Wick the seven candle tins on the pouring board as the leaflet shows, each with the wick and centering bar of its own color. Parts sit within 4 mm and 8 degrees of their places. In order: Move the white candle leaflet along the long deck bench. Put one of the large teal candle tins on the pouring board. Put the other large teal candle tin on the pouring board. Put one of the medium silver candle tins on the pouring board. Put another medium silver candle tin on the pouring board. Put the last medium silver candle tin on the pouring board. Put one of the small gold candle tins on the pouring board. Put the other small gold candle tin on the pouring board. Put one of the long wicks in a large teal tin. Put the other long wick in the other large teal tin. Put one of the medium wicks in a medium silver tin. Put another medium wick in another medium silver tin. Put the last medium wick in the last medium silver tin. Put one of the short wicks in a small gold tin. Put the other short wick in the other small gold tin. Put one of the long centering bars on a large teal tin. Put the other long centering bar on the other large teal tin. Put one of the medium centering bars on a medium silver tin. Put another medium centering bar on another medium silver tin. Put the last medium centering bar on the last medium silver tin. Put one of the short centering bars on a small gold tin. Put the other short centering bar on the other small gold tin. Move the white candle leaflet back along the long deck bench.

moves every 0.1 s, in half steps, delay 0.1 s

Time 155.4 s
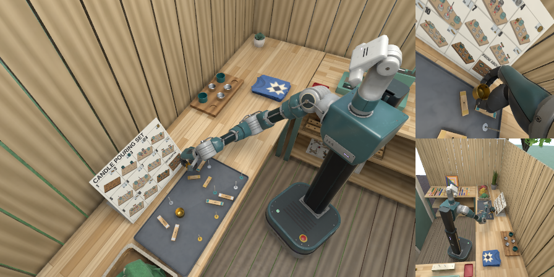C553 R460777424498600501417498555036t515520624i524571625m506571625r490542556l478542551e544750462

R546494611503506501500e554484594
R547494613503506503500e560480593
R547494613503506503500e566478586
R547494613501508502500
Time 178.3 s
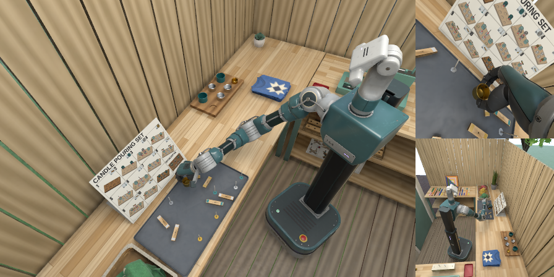C553 R456775402497600500406497535036t515520624i524571625m506571626r490542556l478541551e537748448

R531500616502492504500e542488620
R531500616501492502500
R530500614499490503500
R530500614500490504500
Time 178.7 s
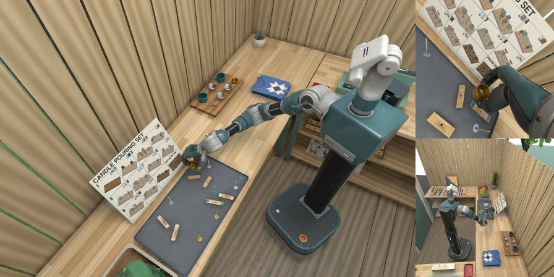C553 R462775425494600500404495529036t514520624i524571625m506571626r490542556l478541551e546746472

R531500616502492504500
R531500616502492504500
R530498614502492504500
R530498614500492504500
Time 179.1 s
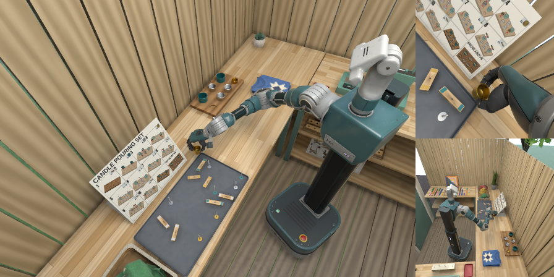C553 R468775448492600500403492522036t514520624i524571625m506571626r490542556l478541551e559739493

R531500616502492504500
R534500617502492504500
R533500615502490504500
R533500615500490504500
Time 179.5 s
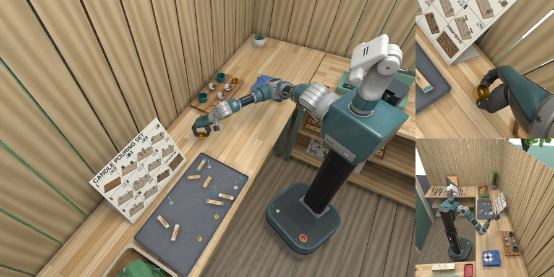C553 R474775471489599499402489516036t514520624i524571625m506571626r490542556l478541551e576734505

R531500616501492506500
R531498616503492505500
R530498614502492504500e554478517
R529498612502492504500e546504499
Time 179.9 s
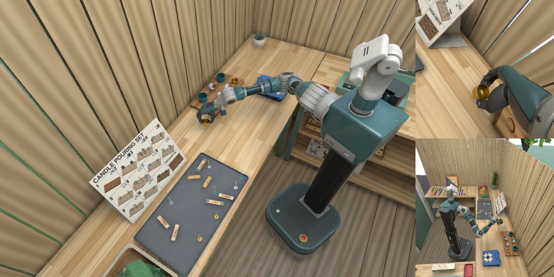C553 R480775494486599499401486509036t514520624i524571625m506571626r490542556l478541551e591729510

R531502611502494504500e538514491
R530502609502494504500e526516490
R529502606e514514492
R526506596e503508497
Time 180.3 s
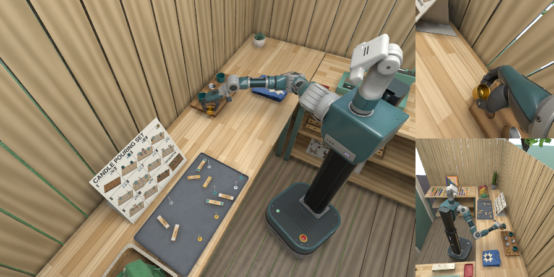C553 R485775517484599498401484504036t514520624i524571625m506571626r490542556l478541551e600730510

R521510574t502509498r500501500l500501500e496500500
R514516549
R506514523500500500500
hold
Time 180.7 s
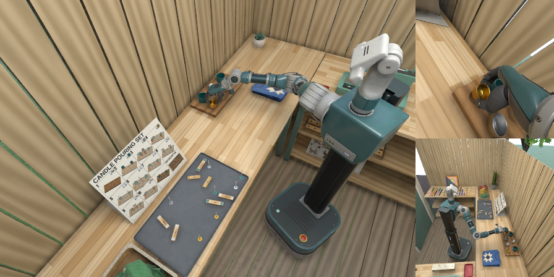C553 R489778531484599498401484504036t515520624i524571625m506571625r490543556l478542551e601731509

hold
hold
hold
Rt500509499i500495499
R498500496
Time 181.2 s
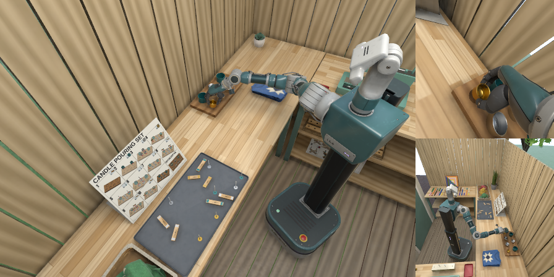C553 R489778532484599498401484504036t516520624i524571625m506571625r490543556l478542551e600732509

hold
hold
R500498496
hold
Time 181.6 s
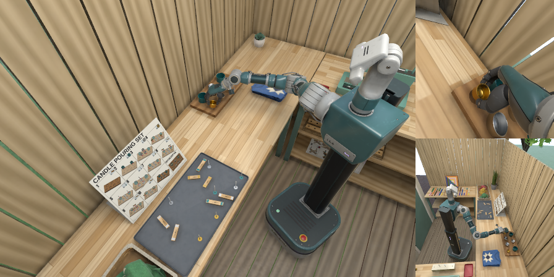C553 R489779531484599498401484504036t515520624i524571625m506571625r490543556l478542551e600732509

hold
R504508500501500502500
R505516502501498506500
R505520502
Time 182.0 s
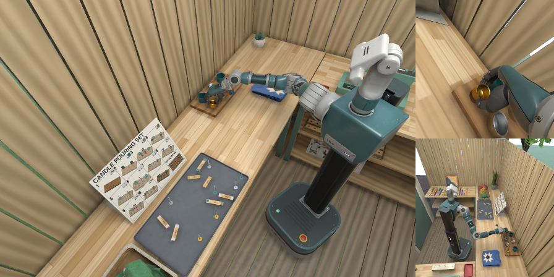C553 R489780532483598498402483504036t515520624i524571625m506571625r490543556l478542551e600732509

R502514499
R503510497501500497500
R505506496500500496500
R501504497499500487500
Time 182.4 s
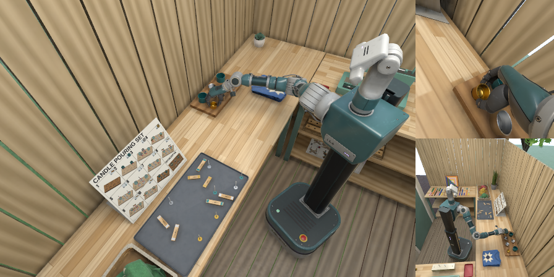C553 R490783532482598498402482503036t515520624i524571625m506571625r490543556l478542551e601734508

R495504498500500480500
R490508498499500474500
R490510498500500471500
R493504499500500480500
